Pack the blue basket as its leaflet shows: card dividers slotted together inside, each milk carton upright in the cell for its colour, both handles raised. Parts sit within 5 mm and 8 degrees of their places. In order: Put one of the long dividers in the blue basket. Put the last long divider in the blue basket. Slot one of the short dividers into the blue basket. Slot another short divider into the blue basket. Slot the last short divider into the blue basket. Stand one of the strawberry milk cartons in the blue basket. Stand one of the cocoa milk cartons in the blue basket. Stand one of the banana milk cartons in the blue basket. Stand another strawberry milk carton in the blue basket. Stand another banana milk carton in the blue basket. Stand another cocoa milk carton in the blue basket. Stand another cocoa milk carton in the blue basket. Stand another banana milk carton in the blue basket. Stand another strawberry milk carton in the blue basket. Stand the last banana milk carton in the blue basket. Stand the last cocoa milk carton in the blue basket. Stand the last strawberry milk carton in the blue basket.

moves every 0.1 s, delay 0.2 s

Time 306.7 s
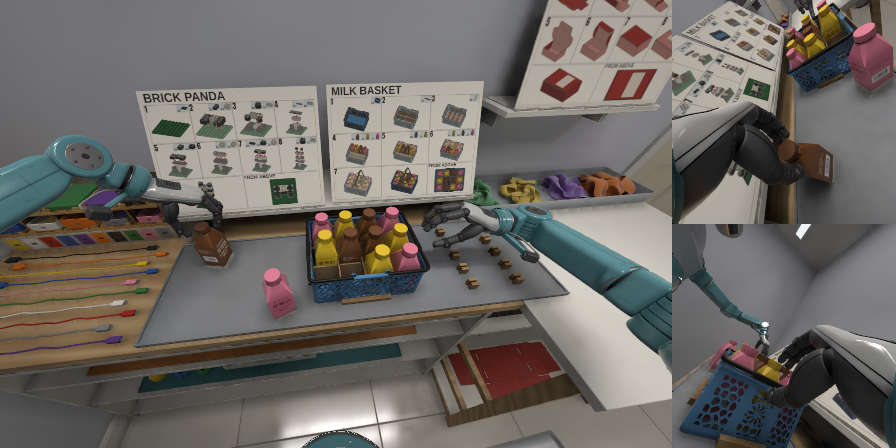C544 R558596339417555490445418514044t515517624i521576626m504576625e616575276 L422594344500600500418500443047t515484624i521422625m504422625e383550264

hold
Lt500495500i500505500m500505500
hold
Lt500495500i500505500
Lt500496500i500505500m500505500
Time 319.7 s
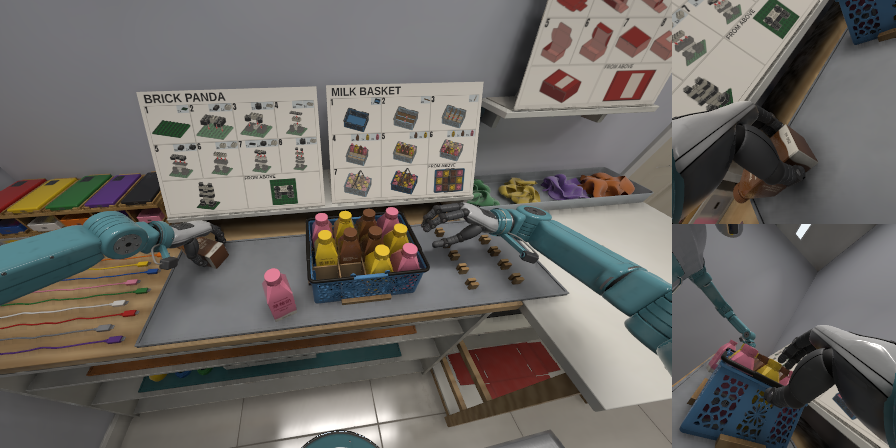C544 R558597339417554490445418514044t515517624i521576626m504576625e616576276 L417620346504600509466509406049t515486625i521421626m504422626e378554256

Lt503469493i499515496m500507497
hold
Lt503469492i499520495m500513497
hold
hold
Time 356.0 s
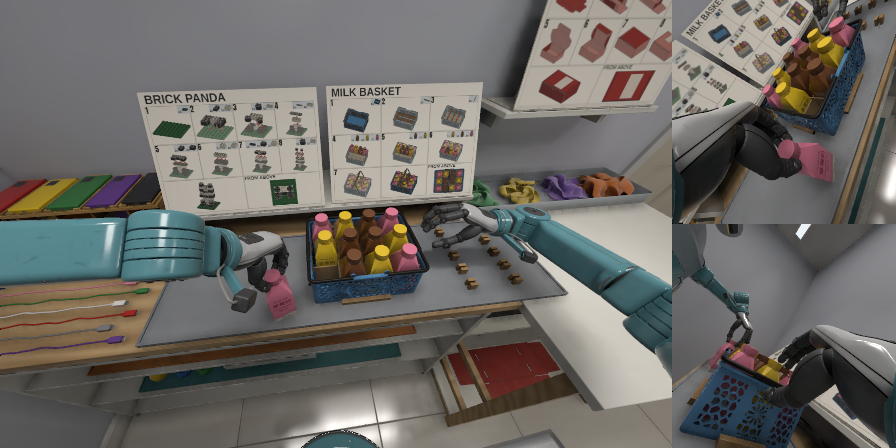C544 R558597340417554490445418514044t515517624i521576626m504576625e616576276 L470596311500600500461500408027t515474625i521432626m504434626e389541271

Lt501480494i499516496m500506497
Lt502477493i499515496m500506497
hold
Li499515495
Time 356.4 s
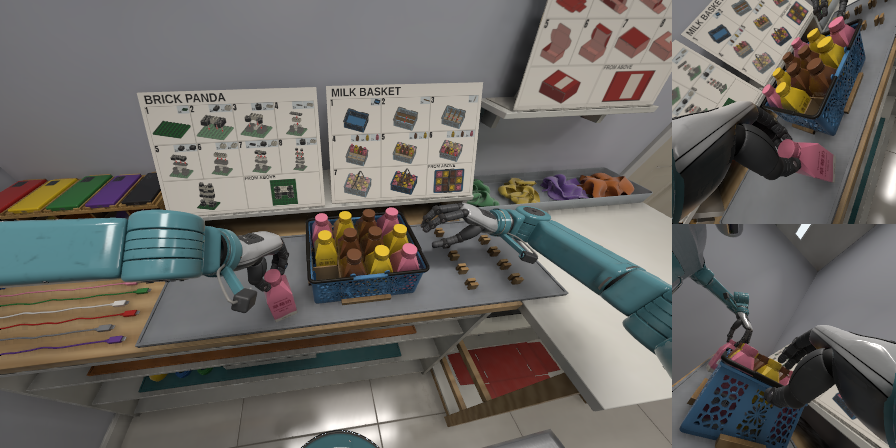C544 R558597340417554490445418514044t515517624i521576626m504576625e616576276 L470596311500600500461500408024t515473624i521434625m504435625e389541271

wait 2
L500499500
L500498500
L500497500
L500495500t502477493i500516495m501507497
L500494500t502474491i500518494
L500493501t503472489i499520493m501509496
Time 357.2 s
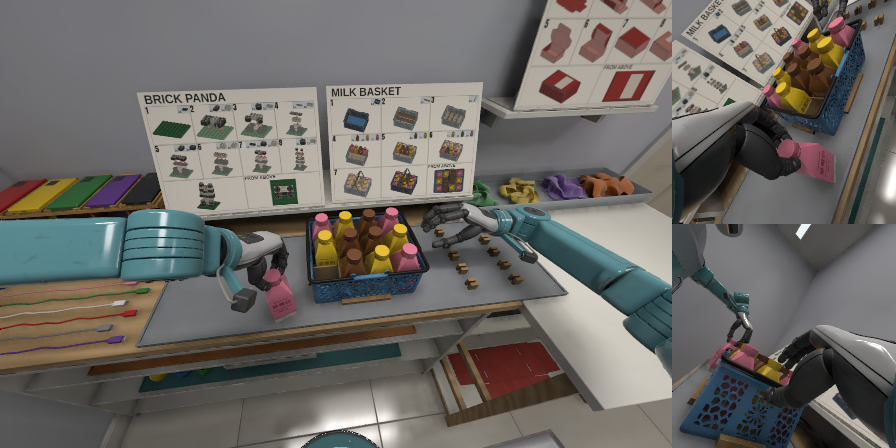C544 R558597340417554490445418514044t515517624i521576626m504576625e616576276 L470595311500600500461500408023t515473624i521434625m504436625e389541271

L500491501t503470489
L499487502i499521493e500489500
L499483503t503471489
L499480504
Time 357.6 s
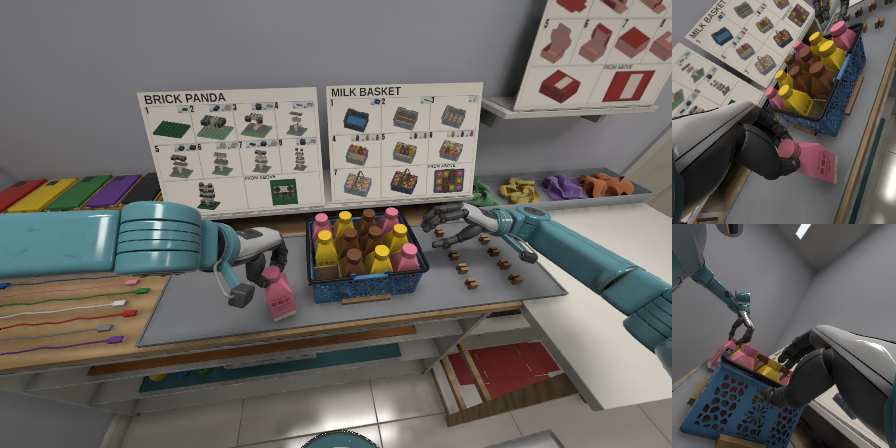C544 R558597340417554490445418514044t515517624i521576626m504576625e616576276 L470593311500600500461500408022t515472624i521434626m504436625e389539271

L500476502
L500474500
L501473500
L501473501t505471489
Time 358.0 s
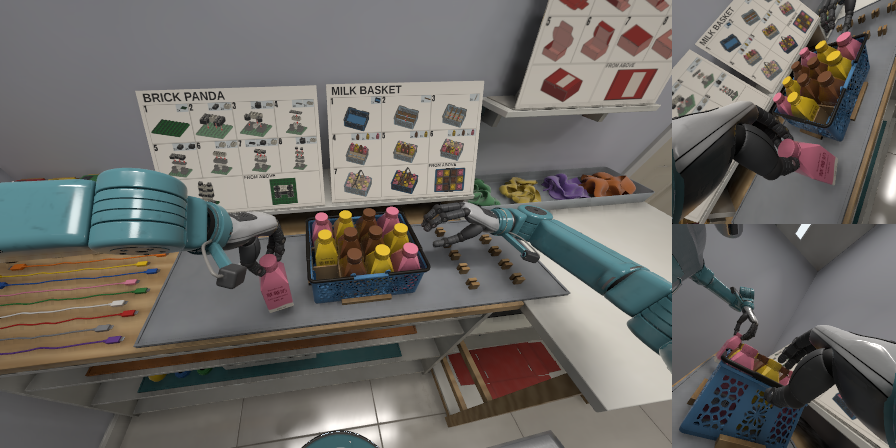C544 R558596339417554490445418514044t515517624i521576626m504576625e616575276 L470584312500600500461500408022t514472624i523435626m504436625e389533270

L500473500
L499474499e500485496
L499478500e501484496
L500481501e502488498
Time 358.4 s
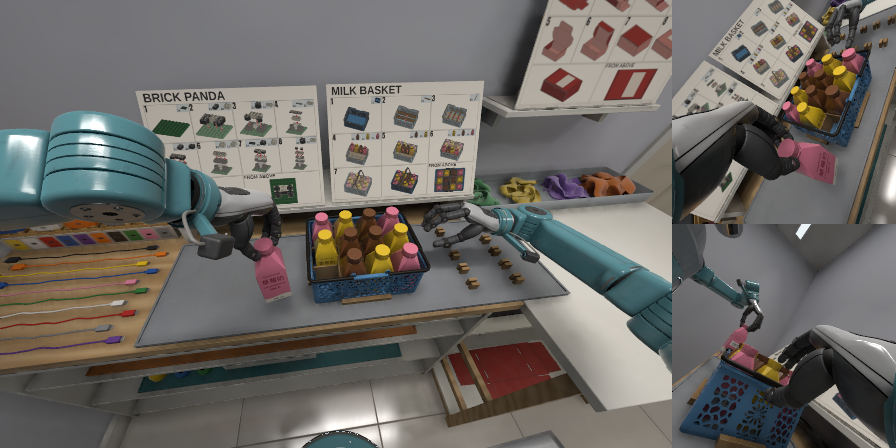C544 R558596339417554490445418514044t515517624i521576626m504576625e616575276 L470573312500600500461500408022t514472624i523434626m504436625e389527269

L500486501
L501489501t506471489i497521492
L503494501500501500500
L507497503500502500500
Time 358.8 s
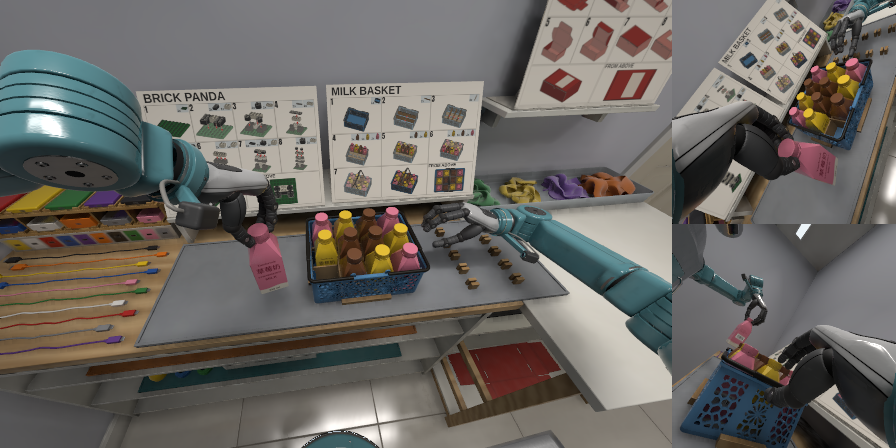C544 R558596339417554490445418514044t515517624i521576626m504576625e616575276 L470565312500600500461500408022t514472624i523434626m504436625e389523268

L512499505500504500500
L516499507500506500500
L519499508500507500500
L521498508500507500500
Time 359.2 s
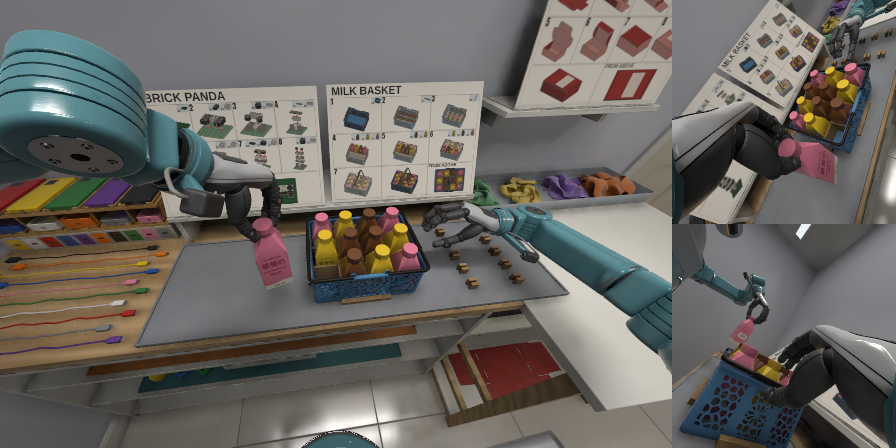C544 R558596339417555490445418514044t515517624i521576626m504576625e616575276 L472563313500600500459500409022t516472624i522434626m504436625e392522270

L522498508500507500500
L522498509501507499500
L520499509501508499500
L519500509500508500500e514499509
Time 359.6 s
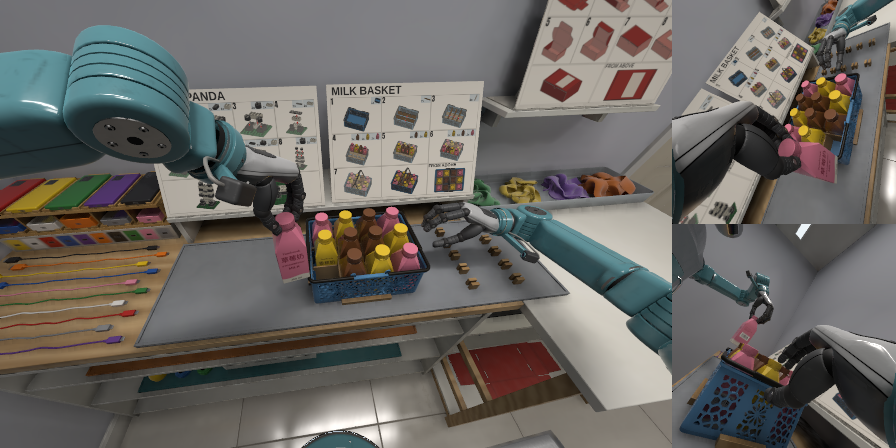C544 R558596339417555490445418514044t515517624i521576626m504576625e616575276 L481563317500600500449500414022t516472624i522434626m504437625e398522276

L520500508500507500500
L521499506500507500500
L517500505500506500500
L512500505500505500500
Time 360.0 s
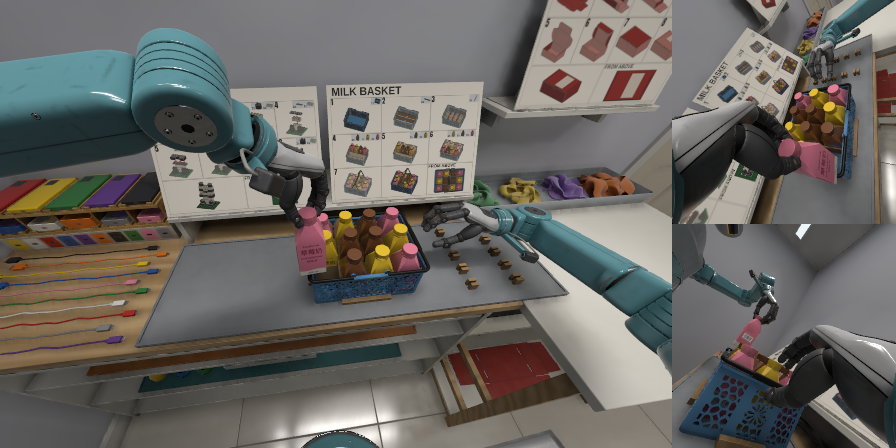C544 R558597340417555490445418514044t515517624i521576626m504576625e616576276 L490563321500600500440500420022t516472624i522434626m504437625e405523280

L506503503
L502505501
L500504500
hold
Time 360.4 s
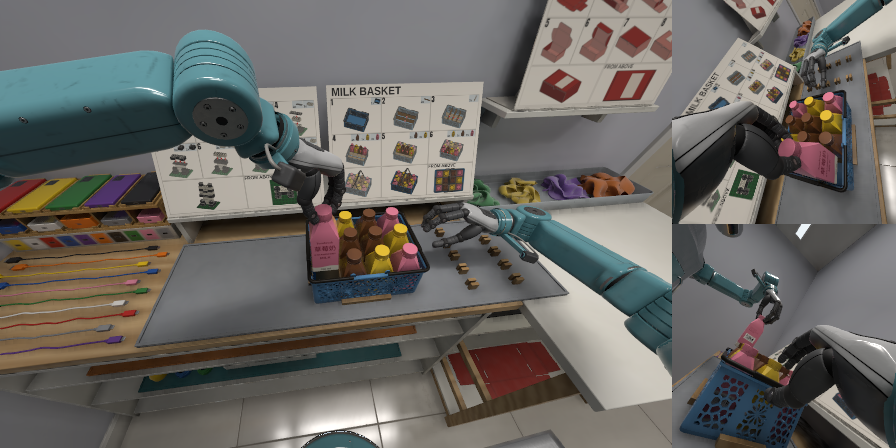C544 R558597339417555490445418514044t515517624i521576626m504576625e616576276 L495564323500600500434500425022t516472624i522434626m504437625e409524283

hold
L500500499501500499500
L500501499501501499500
L500502499502502500500t503471489i498522492m500507497
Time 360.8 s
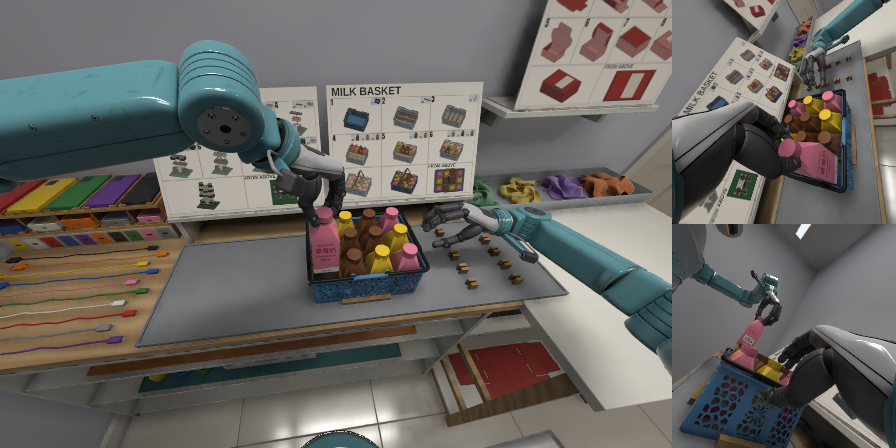C544 R558597339417554490445418514044t515517624i521576626m504576625e616576276 L495565323500600500434500425022t516472624i522434626m504437625e409524283

L501502500502502500500
L501505499
L501507498501501500500
L500509498
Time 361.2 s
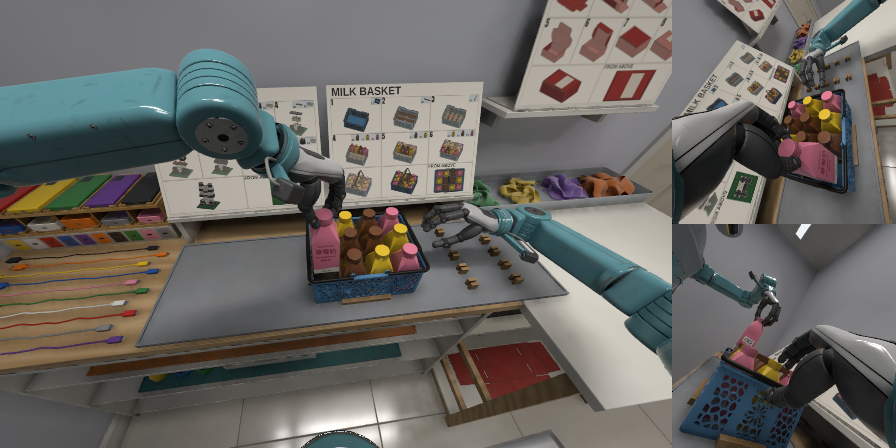C544 R558597339417554490445418514044t515517624i521576626m504576625e616576276 L495566323501600502433502426022t516472624i521434626m504437625e409525283

L499510500
L499510500
L500510500
L501510500t502471489
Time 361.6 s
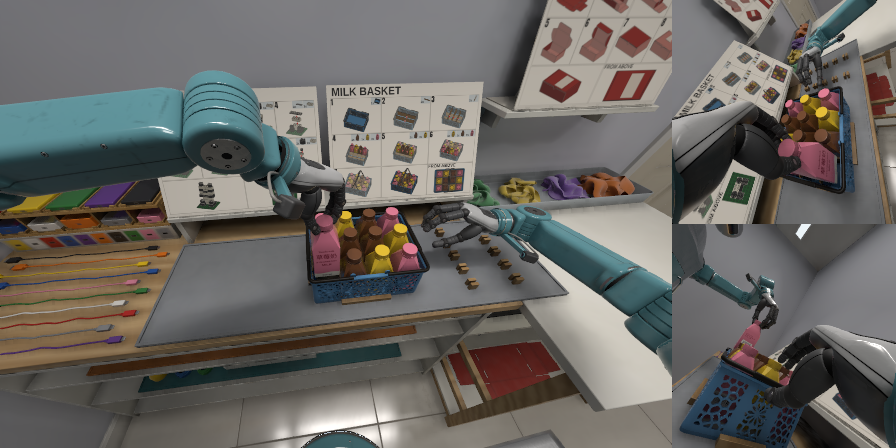C544 R558597339417554490445418514044t515517624i521576626m504576625e616576276 L495570322501600503432503427022t516472624i520434626m503437625e408528283

L501511500
L500509499
L499507498
L499505499
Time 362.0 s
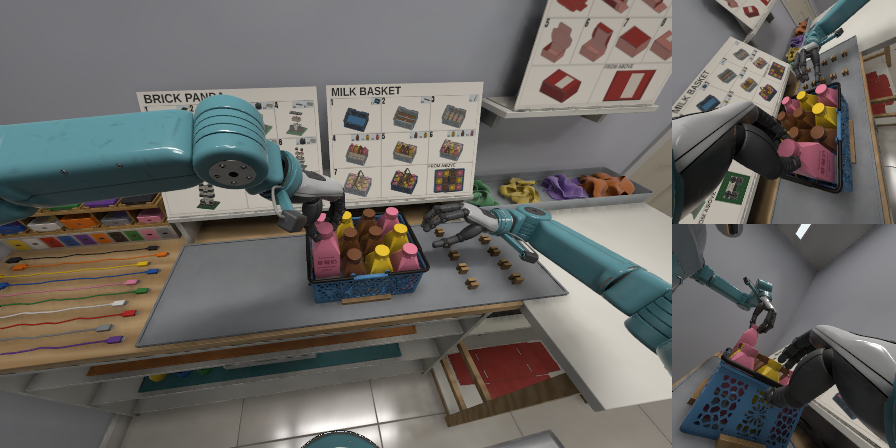C544 R558597339417554490445418514044t515517624i521576626m504576625e616576276 L496575322501600503432503427022t516472624i520434626m503437625e408530284

L500504500e499499500
hold
hold
L500499499
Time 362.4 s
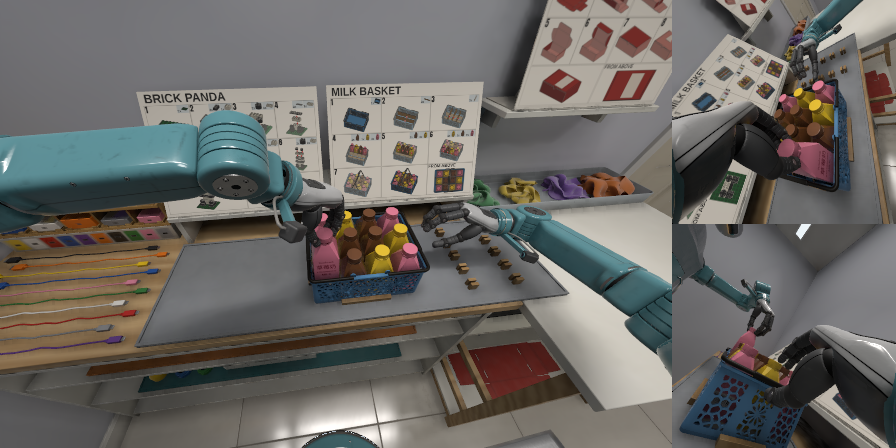C544 R558596339417555490445418514044t515517624i521576626m504576625e616575276 L495578322501600503432503427022t516472624i520434626m503437625e408531284

hold
hold
L501499500499501499500t501471489
L501499499498502499500
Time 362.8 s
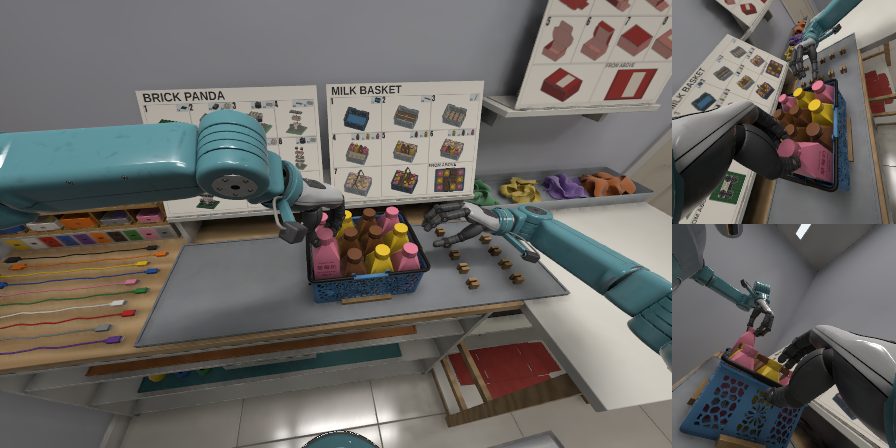C544 R558596339417554490445418514044t515517624i521576626m504576625e616575276 L495577321501600503432503427022t516472624i520434626m503437625e408530283

L500500499
L500502499
L500503499499500500500
L500503500
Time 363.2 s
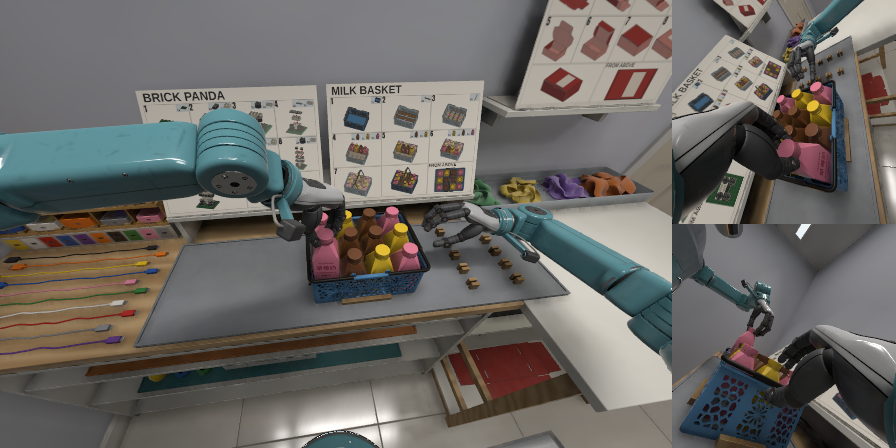C544 R558596339417554490445418514044t515517624i521576626m504576625e616575276 L496578321502600501431502428022t514472624i520434626m503436625e407531283

L500502500
L500502500
L500502500
L500502500
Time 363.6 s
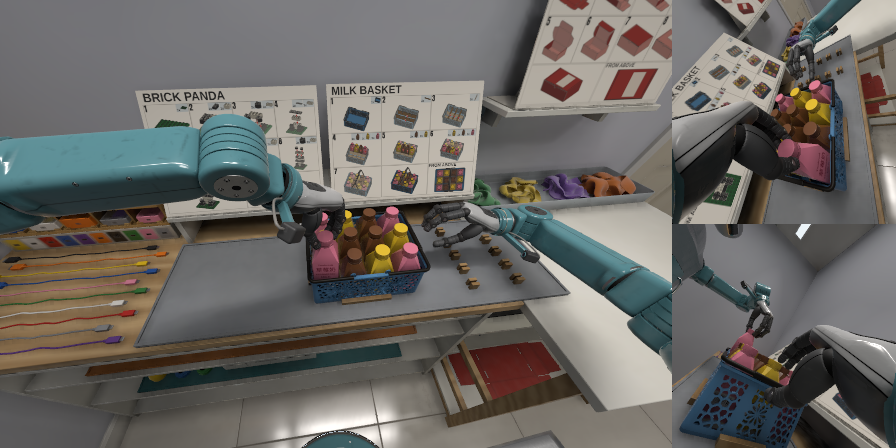C544 R558596339417554490445418514044t515517624i521576626m504576625e616575276 L496579321502600501431502428022t514472624i520434626m503436625e407532283

hold
hold
hold
L500501500
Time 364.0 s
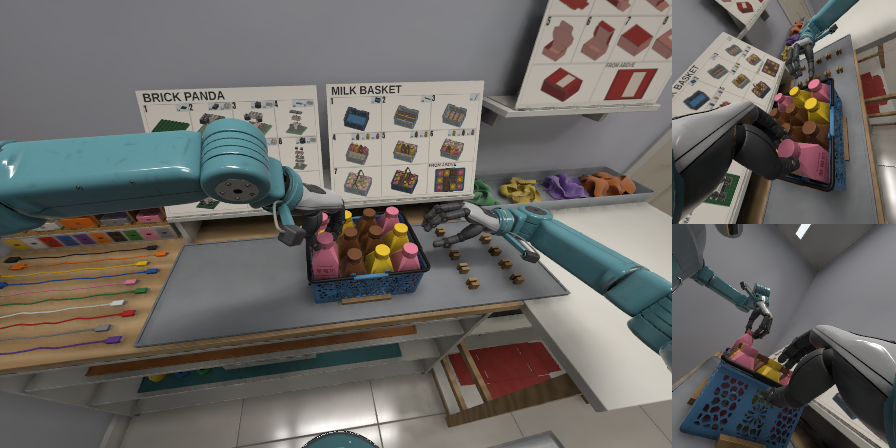C544 R558596339417554490445418514044t515517624i521576626m504576625e616575276 L496580321502600501431502428022t514472624i520434626m503436625e407532284

L501504500500499500500
L501506499
L500508499500499500500t504472489i500522491
L500510500500498499500
L501511500
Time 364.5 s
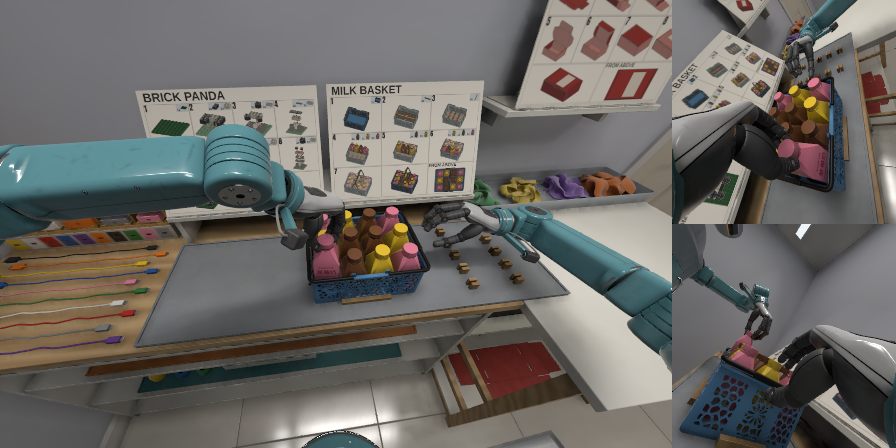C544 R558596339417554490445418514044t515517624i521576626m504576625e616575276 L496582321501600501432502427022t514472624i520434626m503436625e408533284

L501511500
L500511500
L499510501
L500510500
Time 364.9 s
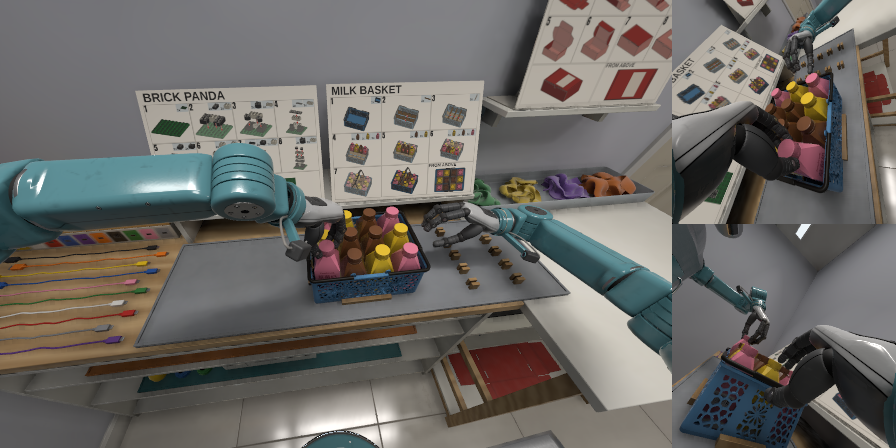C544 R558596339417554490445418514044t515517624i521576626m504576625e616575276 L496586321502600501433502426022t514472624i522435625m503436625e408536284

L500510500
L501508500
L500505500
L500504499t505471490m501507498
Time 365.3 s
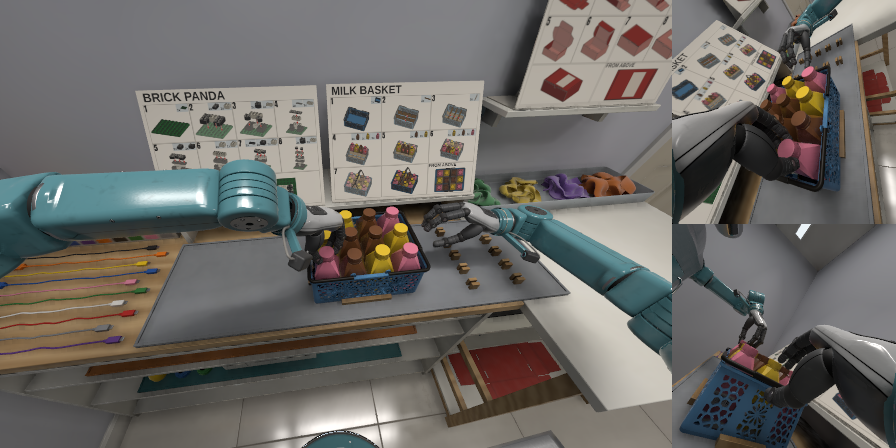C544 R558596339417555490445418514044t515517624i521576626m504576625e616575276 L496591321502600501433502426022t514472624i522435625m503436625e408539284

Le500498500
hold
hold
Lt504478493i498517494m501505498
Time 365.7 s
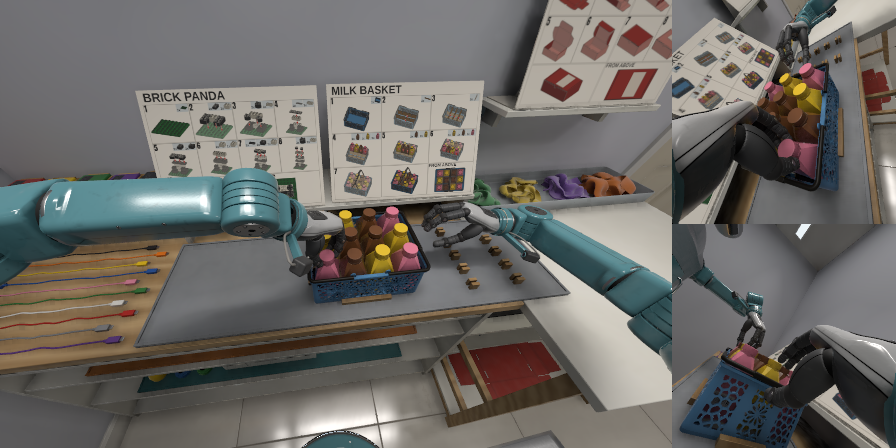C544 R558596339417554490445418514044t515517624i521576626m504576625e616575276 L496593321502600501433502426022t514472624i522435625m504436625e408540284

L500499500t501492498i499506498m500502499
Lt500501500i500499500m500499500
Li501499500m500499500
Lt500501500i500499500m500498500
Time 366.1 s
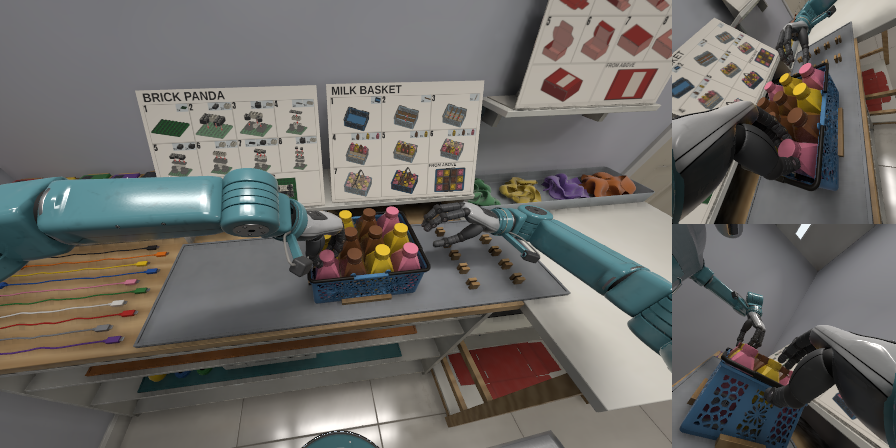C544 R558596339417554490445418514044t515517624i521576626m504576625e616575276 L496593321502600501433502426023t515473624i521434626m504436625e408540284

Lt500502500i500498500m500497500
Lt500505500i500495500m500494500
Lt500509500i500491500m500490500
Lt500507500i500493500
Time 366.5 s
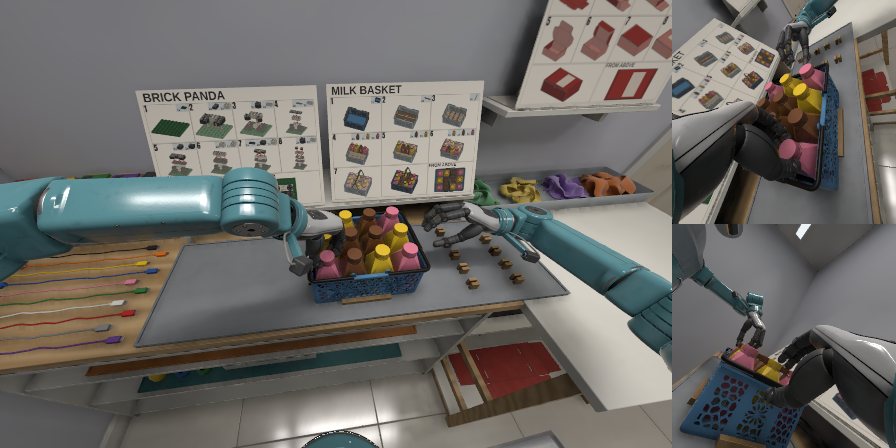C544 R558596339417555490445418514044t515517624i521576626m504576625e616575276 L496593321502600501433502426029t514476624i522431626m504433625e408540284

Lt501504500i499497500
hold
hold
hold
hold
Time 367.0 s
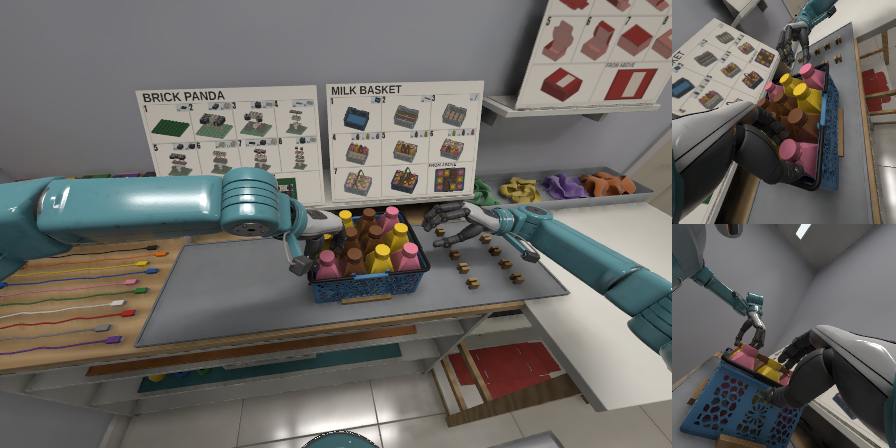C544 R558596339417554490445418514044t515517624i521576626m504576625e616575276 L496593321502600501433502426044t515483625i521424626m504424625e408540284

L500493500
L499486499
L498480499501500500500
L495480500501501498500
L489485502503503493500
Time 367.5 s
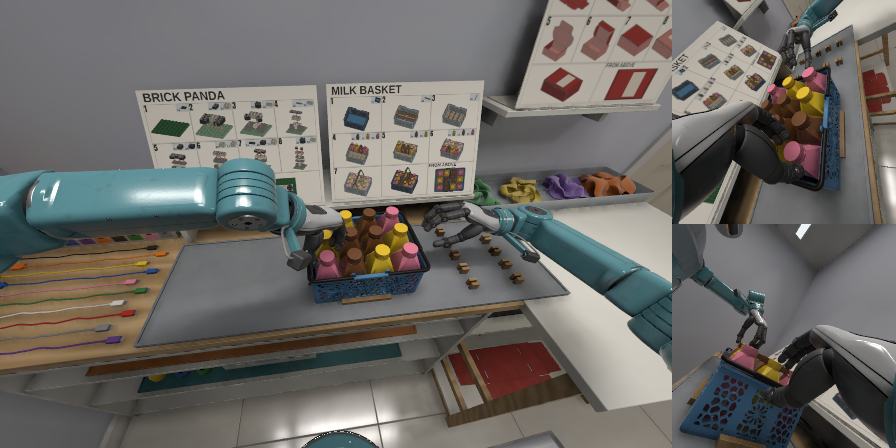C544 R558596339417554490445418514044t515517624i521576626m504576625e616575276 L496589321502600501433502426044t515483625i521424626m504424625e407538284

L483492503504505489500
L480497503505507487500
L479498503505507486500
L480500502505507486500e471513474
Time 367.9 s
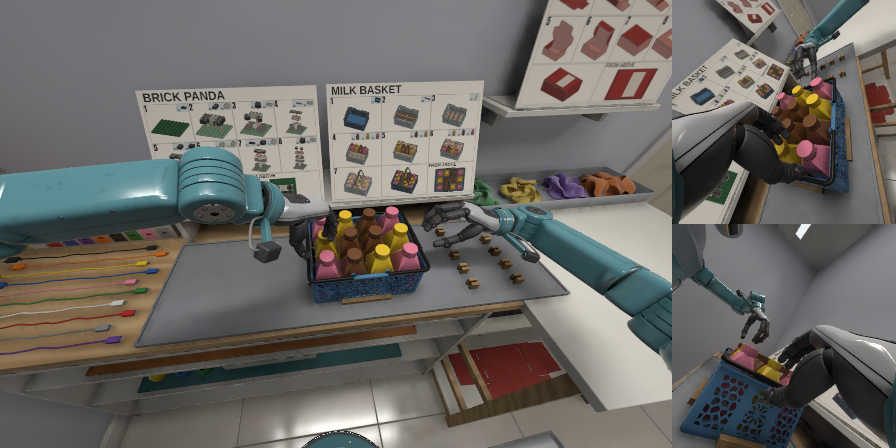C544 R558596339417554490445418514044t515517624i521576626m504576625e616575276 L491584322514599505430514430044t515483625i521424626m504424625e400538280

L480500503505507486500
L481501503505507487500
L483503503505507487500
L487506504505507486500
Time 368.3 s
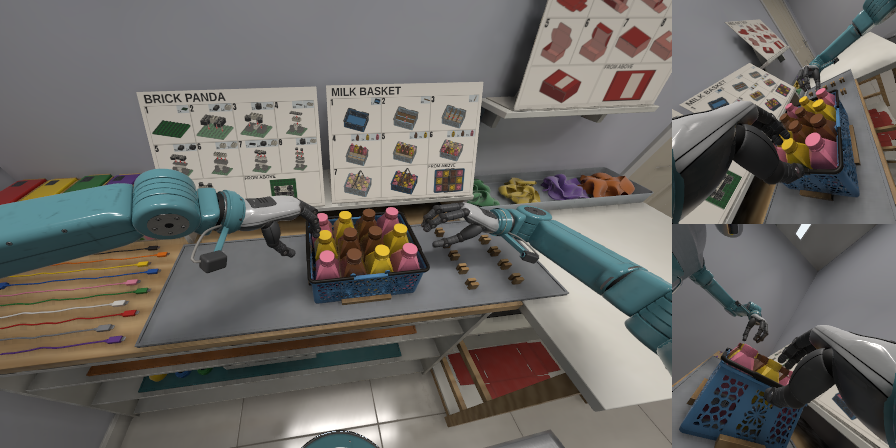C544 R558597340417555490445418514044t515517624i521576626m504576625e616576276 L483584324534593510428533439044t515483625i521424626m504424625e387545270

L491510505505507486500
L493513505506507487500
L494513505506507487500
L495513505506507486500
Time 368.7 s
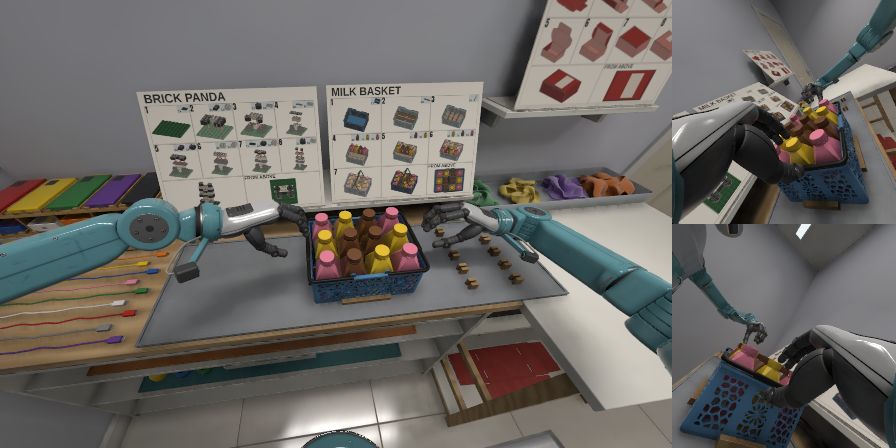C544 R558597339417555490445418514044t515517624i521576626m504576625e616576276 L479586325553584512431551450044t515483625i521424626m504424625e382555262

L495514505506507486500
L494514506506507486500
L494514506505507487500
L495513505505506488500
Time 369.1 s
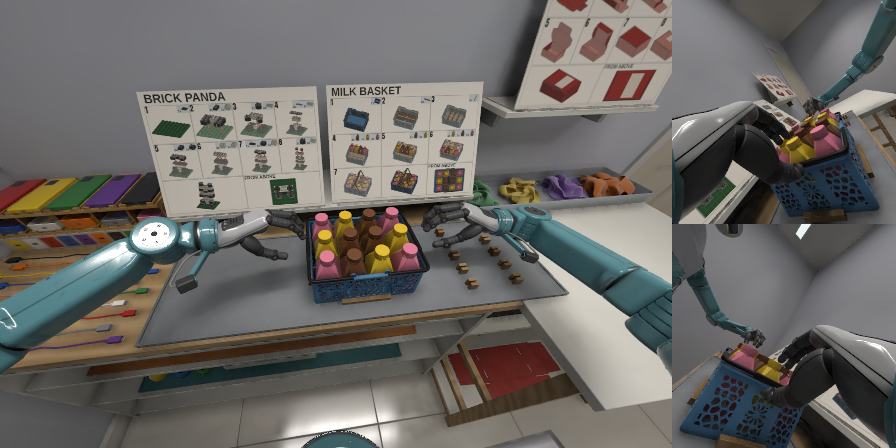C544 R558596339417555490445418514044t515517624i521576626m504576625e616576276 L477591328570570513438568461044t515483625i521424626m504424625e386574256

L497511504504505490500
L498508503503504493500
L498505502502503495500
L499503501
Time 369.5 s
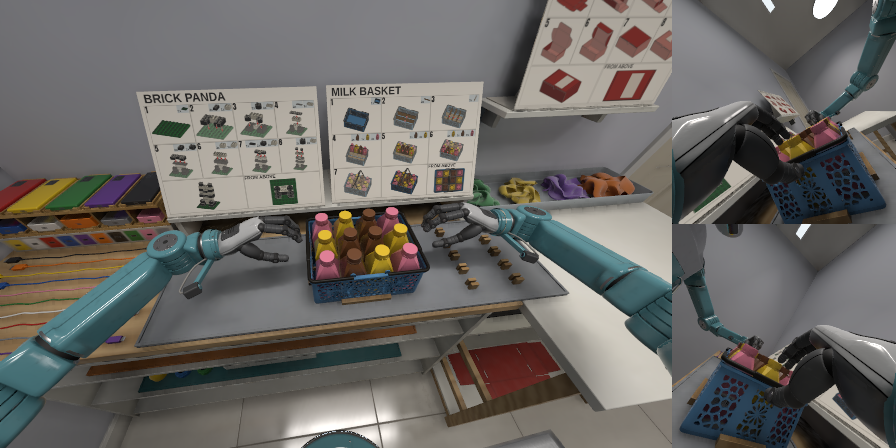C544 R558596339417555490445418514044t515517624i521576626m504576625e616576276 L476595330582557510448580471044t515483625i521424626m504424625e395587255

L500501500
hold
hold
R498501500t500503500i500496500m500497500 L502502501t500496500i500504500m500503500
R497502501t500509500i500490500m500491500 L503503501t500490500i500510500m500508500
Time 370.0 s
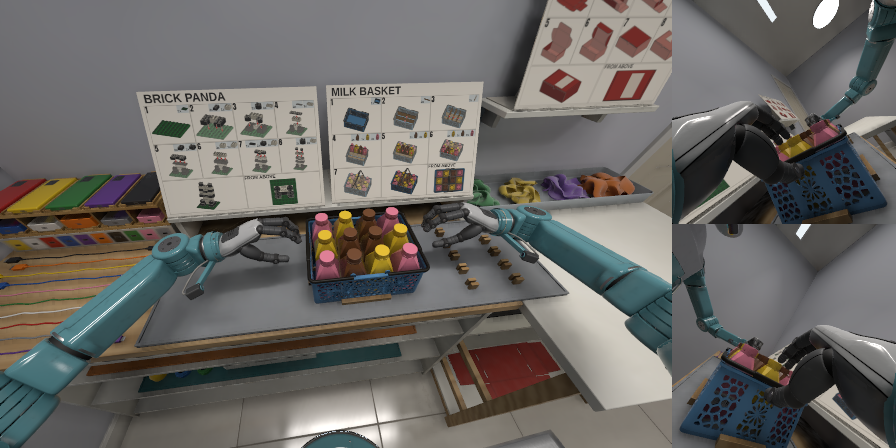C544 R558596339417555490445418514044t515517624i521576626m504576625e616576276 L475596330584554509450582473044t515483625i521424626m504424625e397589256

R494504501t500503500i500496500m500497500e496508500 L505503502t500494500i500503500m500506500
R492504501t501509498i500494498m500497499e494510500 L506504503t500491498i500506498m500502499
R491504501t500501500i500496500m500498500e494509500 L508504504t500499500i500504500m500502500
R490503502t500503500i500495500m500495500e494507501 L509503504t500497500i500505500m500504500
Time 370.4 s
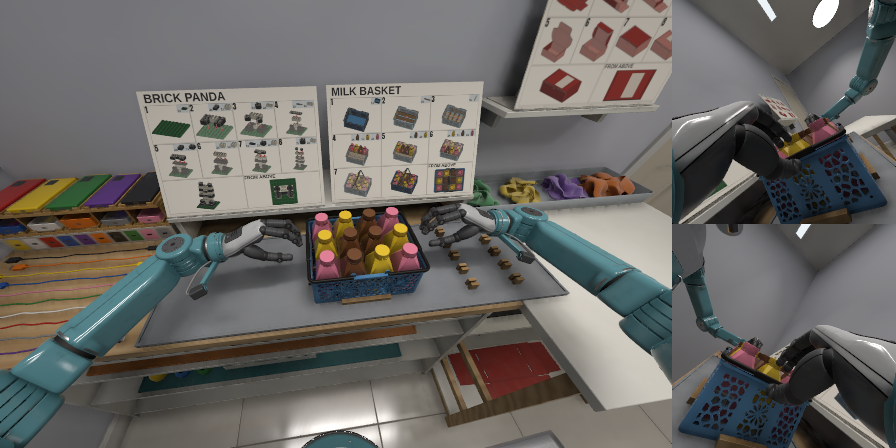C544 R556597340417554490445418514032t515523624i521569626m504570625e615577276 L477597330583554509450582473031t515476625i521430626m504430625e398589256

R489504501e494508501 L509504503
R490504500t500503501m500496500e495508499 L509503502t500497500m500504500
R491503499t500503500e496507499 L508503501t500491498i500507498m500502499
R493502499t500505499i500496499e497506499 L508502501t500499500i500501500m500501500
